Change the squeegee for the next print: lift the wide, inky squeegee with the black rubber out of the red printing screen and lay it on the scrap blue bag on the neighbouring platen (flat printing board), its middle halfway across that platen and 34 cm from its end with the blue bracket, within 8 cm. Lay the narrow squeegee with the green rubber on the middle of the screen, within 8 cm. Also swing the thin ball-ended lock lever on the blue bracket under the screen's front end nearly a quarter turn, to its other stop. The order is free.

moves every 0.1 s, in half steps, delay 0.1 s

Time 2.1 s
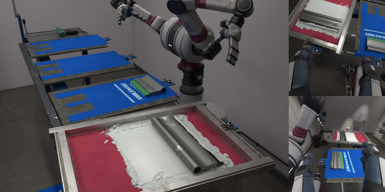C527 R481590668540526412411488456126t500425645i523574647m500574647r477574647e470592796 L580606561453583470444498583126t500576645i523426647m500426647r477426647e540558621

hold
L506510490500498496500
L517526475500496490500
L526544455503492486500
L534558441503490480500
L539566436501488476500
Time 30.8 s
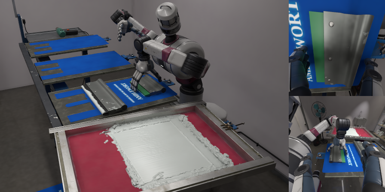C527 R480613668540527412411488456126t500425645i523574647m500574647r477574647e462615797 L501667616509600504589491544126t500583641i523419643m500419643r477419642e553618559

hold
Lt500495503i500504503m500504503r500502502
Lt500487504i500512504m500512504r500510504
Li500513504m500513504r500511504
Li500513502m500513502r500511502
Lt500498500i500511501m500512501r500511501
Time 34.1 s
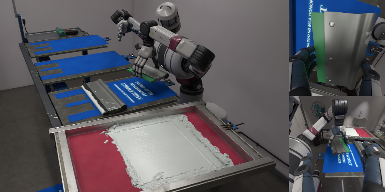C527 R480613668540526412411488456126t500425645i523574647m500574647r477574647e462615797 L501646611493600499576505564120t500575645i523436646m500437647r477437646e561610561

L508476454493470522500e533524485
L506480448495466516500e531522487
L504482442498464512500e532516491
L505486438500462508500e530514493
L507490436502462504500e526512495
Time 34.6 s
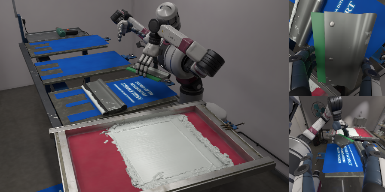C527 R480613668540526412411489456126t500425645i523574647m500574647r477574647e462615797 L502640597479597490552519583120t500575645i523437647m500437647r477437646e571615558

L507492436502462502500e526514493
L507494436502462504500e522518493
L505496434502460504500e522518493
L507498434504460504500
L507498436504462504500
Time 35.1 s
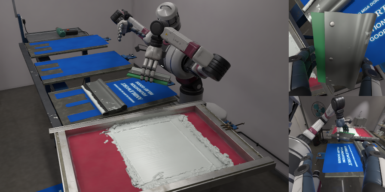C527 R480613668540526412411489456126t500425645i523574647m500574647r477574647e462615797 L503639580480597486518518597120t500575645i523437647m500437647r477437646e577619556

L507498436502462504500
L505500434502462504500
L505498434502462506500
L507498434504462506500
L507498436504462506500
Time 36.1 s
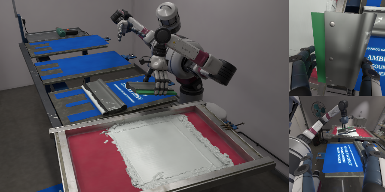C527 R480613668540526412411488456126t500425645i523574647m500574647r477574647e462615797 L506639544482596479449509585120t500575645i523437647m500437647r477437646e584624554

L505498436502462508500e494512496
L507500434504462508500e496506498
L507498436502462508500e498500500
L507498436502462508500e498494502
L505498436502462510500e494496500
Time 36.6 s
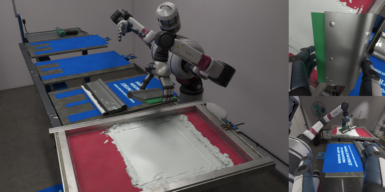C527 R480613668540526412411488456126t500425645i523574647m500574647r477574647e462615797 L508639527484596476422502562120t500575645i523437647m500437647r477437646e583626554

L505498436502462510500
L505500436502464510500
L505504436502464510500
L505506436502462510500
L505510436504462510500
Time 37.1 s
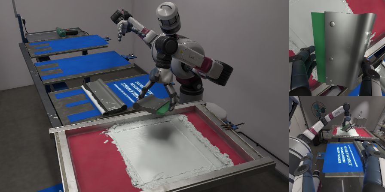C527 R480613668540526412411489456126t500425645i523574647m500574647r477574647e462615797 L509640509484595474406493532120t500575645i523437647m500437647r477437646e581625554

L505512438508464508500
L504518442512466508500
L502522448518468507500
L504524462524472507500
L505528474526474505500
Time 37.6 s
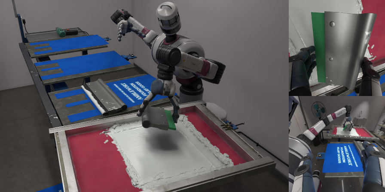C527 R480613668540527412411488456126t500425645i523574647m500574647r477574647e462615797 L511645494485597481401485499120t500575645i523437647m500437647r477437646e573623554

L507534480524474503500
L505542482520472503500
L501552482512472502500
L497556480506474500500
L495548484502484500500
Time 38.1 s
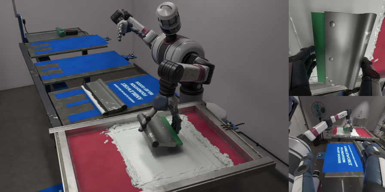C527 R480613668540527412411488456126t500425645i523574647m500574647r477574647e462615797 L512657489485599495405485472120t500575645i523437647m500437647r477437646e562624555

L494536490t500489504i500507501m500506501r500506501
L498518496t500496501i500502500m500502500r500502500
L500506500498500502500t500501500i500499500m500499500r500499500
Lt500502499i500498500m500498500r500498500
Lt500504498i500497500m500497500r500497500
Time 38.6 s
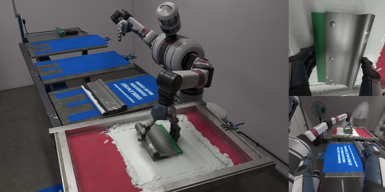C527 R480613668540527412411488456126t500425645i523574647m500574647r477574647e462614797 L511664487485599495407484467122t500575645i523436646m500436646r477436646e562628554

L500500500t500509494i500488498m500488498r500488498
Lt500510494i500485496m500485496r500485496
Lt500506497m500486496r500487497
Lt500501500m500493498r500493498
hold
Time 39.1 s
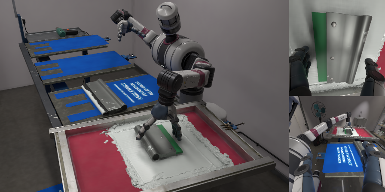C527 R480613668540526412411489456126t500425645i523574647m500574647r477574647e462615797 L511663487485599494407484467126t500584640i523421643m500420643r477420643e562628554

hold
Lt500499500i500499500
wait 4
L502472502494498500500
L504444508488498500500
L509420524482498497500
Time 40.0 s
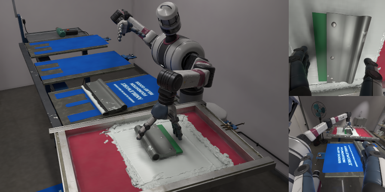C527 R480613668540527412411489456126t500425645i523574647m500574647r477574647e462615797 L511662487485599493407484467126t500582641i523419642m500419643r477419643e563627554

L514412541478498497500e562484501
L522416557476500499500
L527428567478500499500
L526446561484498499500
L520464547488498500500
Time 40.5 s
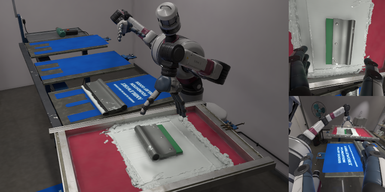C527 R480613668540526412411489456126t500425645i523574647m500574647r477574647e462615797 L515640498486595473407478470126t500582641i523419643m500419643r477419643e580624554

L509484524e512508498
hold
L500500500
hold
hold
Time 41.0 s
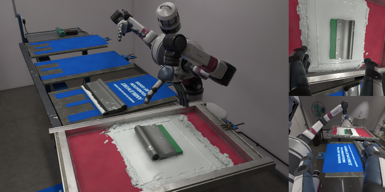C527 R480613668540527412411489456126t500425645i523574647m500574647r477574647e462615797 L518635504487594468408477470126t500582641i523419643m500419643r477419643e584625554

hold
hold
hold
hold
hold
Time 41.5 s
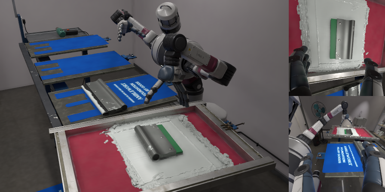C527 R480613668540526412411488456126t500425645i523574647m500574647r477574647e462615797 L518635505487594468407477470126t500582641i523419643m500419643r477419643e584625554

hold
hold
hold
hold
hold
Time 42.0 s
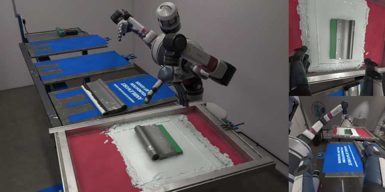C527 R480613668540526412411488456126t500425645i523574647m500574647r477574647e462615797 L518635504487594468407477470126t500582641i523419643m500419643r477419643e584625554

done
